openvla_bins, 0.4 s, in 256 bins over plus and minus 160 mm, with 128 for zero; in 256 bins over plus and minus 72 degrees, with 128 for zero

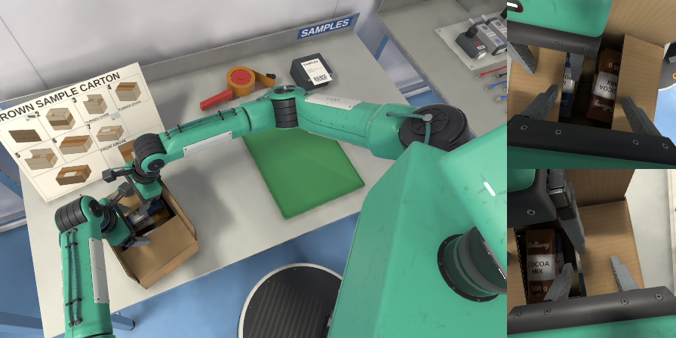R -328 92 975, -39 63 67, -62 -72 32, 58. L -316 150 929, 23 24 94, 61 71 -34, 100. Base. Camera 1051, 7 -46 -88

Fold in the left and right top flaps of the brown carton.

128 128 129 128 128 128 135 126 134 143 128 128 128 231 128 128 128
